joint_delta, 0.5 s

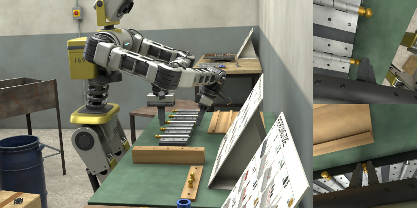R joints 71 18 -86 78 92 -94 -118, 405 -55 42, -37 2 -93, -3 -100 0, 13. L joints 68 5 -97 112 -113 90 17, 253 -51 41, 0 0 -100, -100 3 0, 0. Torso joints 435. Base. Camera 541 -1776 511, -17 96 -22, 99 16 -5

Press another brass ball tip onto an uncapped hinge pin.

R499503500510500500506487 L500501500500500500499500 B500500500
